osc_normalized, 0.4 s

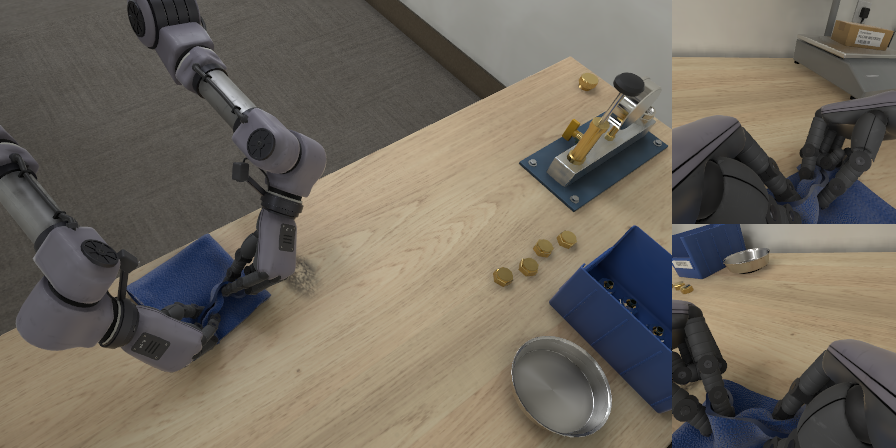R 534 -40 24, -26 63 -73, 97 19 -18, 0, tips 15 35 125, 21 54 126, 5 44 74, -11 40 66, -27 37 59. L 520 14 47, -25 -63 -73, -95 31 5, 0, tips 13 -40 126, 21 -53 126, 5 -45 63, -12 -43 56, -28 -40 51. Base. Camera 857 -159 757, -37 44 -82, 67 74 10

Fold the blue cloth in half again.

[-0.022, -0.004, 0.004, 0.009, -0.019, -0.001, 1.00, 0.000, 0.026, -0.004, -0.008, -0.024, -0.005, 0.000, 0.000, 0.000, 0.000, 0.000, 0.000, 0.000, 0.000, 0.000, 0.000, 0.000, 0.000, 0.000, 0.000, 0.000, 1.00, 0.000, 0.000, 0.000, 0.000, 0.000, 0.000, 0.000, 0.000, 0.000, 0.000, 0.000, 0.000, 0.000, 0.000, 0.000, 0.000, 0.000, 0.000]
